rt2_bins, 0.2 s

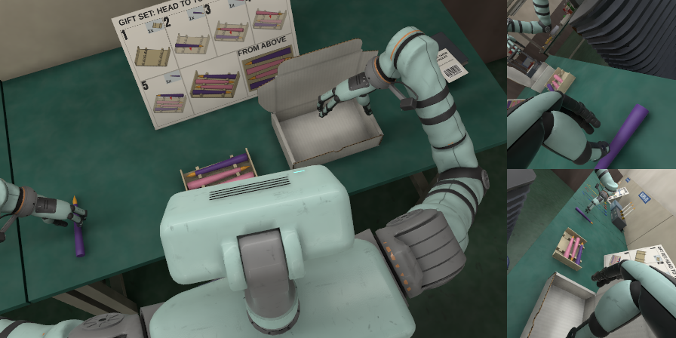R 407 -290 200, 0 0 -100, 35 94 0, 81, tips 13 -10 103, 18 89 104, 3 89 105. L 427 362 55, 0 -1 -100, 22 98 -1, 21, tips 13 -23 104, 18 -56 106, 4 -56 105. Base. Camera -60 24 1065, 42 -9 -90, -32 -95 -5

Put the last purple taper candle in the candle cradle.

0 128 128 128 128 128 128 0 128 128 128 128 128 128 128 128 128 127 129 122 129 129 141 166 128 130 128 128 126 128 128 126 128 128 128 128
